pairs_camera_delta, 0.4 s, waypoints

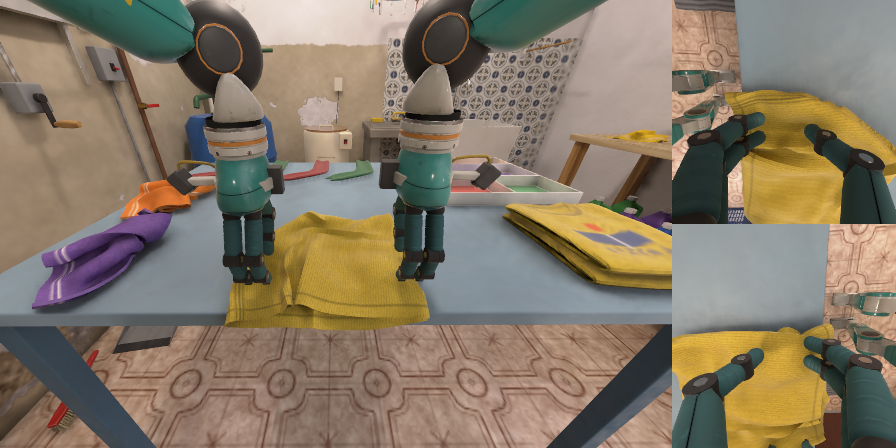R 96 44 331, 0 86 51, 0 51 -86, 43, tips 0 -31 145, 12 30 147, -12 29 146. L -103 50 334, 0 86 51, 0 -51 86, 43, tips 0 31 146, 12 -29 147, -12 -28 147. Base. Head 0 29. Camera 247, 0 -88 -48

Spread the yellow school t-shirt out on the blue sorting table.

R: position x=+1 y=+33 z=-44 rotation rx=+14.5 ry=+0.0 rz=-0.1 grip=+2 thumb thumb_x=+0 thumb_y=-1 thumb_z=+1 index index_x=+0 index_y=+1 index_z=+0 middle middle_x=+0 middle_y=+2 middle_z=+0 | L: position x=-1 y=+38 z=-47 rotation rx=+14.6 ry=+0.0 rz=+0.0 grip=+3 thumb thumb_x=+0 thumb_y=+1 thumb_z=+0 index index_x=+0 index_y=-2 index_z=+0 middle middle_x=+0 middle_y=-2 middle_z=+0 | base forward=+0 left=+0 turn_left=+0.0
